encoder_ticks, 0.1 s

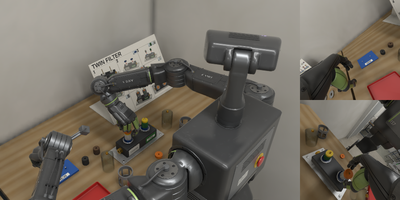R joints 85 1 -98 52 -67 111 37, 461 -32 941, 0 1 -100, -96 -28 0, 41, tips 14 19 124, 24 75 125, 7 75 126, -10 41 64, -21 39 59. L joints 85 79 -82 126 62 -67 51, 443 317 1024, 1 0 -100, -100 1 -1, 35, tips 15 -22 124, 24 -72 125, 7 -72 126, -10 -40 66, -21 -39 60. Torso joints 454. Base. Camera -261 610 1862, 53 -57 -62, -73 -69 1
3021,2059,934,2636,1289,3306,2467,41,14,19,124,24,75,125,7,75,126,-10,41,64,-21,39,59,3012,2950,1109,3478,2753,1282,2629,35,15,-22,124,24,-72,125,7,-72,126,-10,-40,66,-21,-39,60,454,0,0,2048

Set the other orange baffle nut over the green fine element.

3053,2021,865,2683,1215,3331,2238,42,14,19,124,24,75,125,7,75,126,-10,41,65,-21,39,59,3010,2949,1108,3478,2751,1283,2630,36,15,-21,124,24,-72,125,7,-72,126,-10,-40,66,-21,-39,59,455,0,0,2048
